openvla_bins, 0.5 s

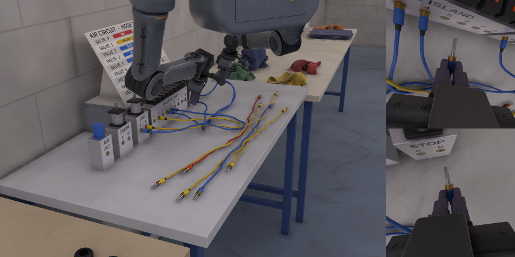R 131 -224 1943, -21 76 61, 41 -50 76, 12. L 5 -115 1691, -14 64 75, 38 -67 64, 12. Base. Camera 625, -3 -92 -38

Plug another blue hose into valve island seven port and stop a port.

108 151 115 128 126 128 1 135 127 170 129 126 129 1 128 128 128
